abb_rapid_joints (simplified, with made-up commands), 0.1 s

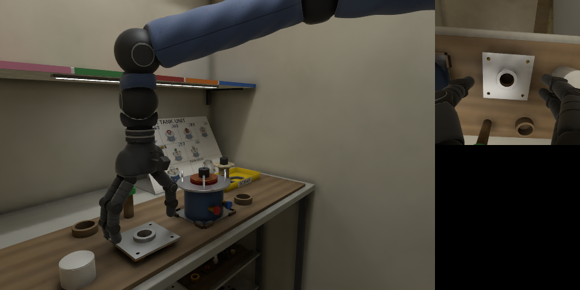R joints 100 12 -116 81 -68 13 69, 853 17 79, 0 0 -100, -1 100 0, 127, tips 0 -76 177, 15 74 178, -15 74 178. Torso joints 724. Base. Camera 369 310 344, 66 -73 -17, -74 -67 1
MoveAbsJ [99.9,11.9,-116.2,81.1,-67.5,13.0,69.2], v10, fine, tool0;
g_MoveTo 127.4;
Set_thumb [0.0,-75.6,176.7];
Set_index [15.2,74.2,178.4];
Set_middle [-15.2,74.4,178.0];
Set_torso [724.0];
Set_base [0.0,0.0,0.0];

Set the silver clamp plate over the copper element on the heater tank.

MoveAbsJ [99.5,11.9,-116.2,81.1,-67.2,12.4,69.2], v50, fine, tool0;
g_MoveTo 127.2;
Set_thumb [0.0,-75.7,176.7];
Set_index [15.2,74.5,178.3];
Set_middle [-15.2,74.9,177.7];
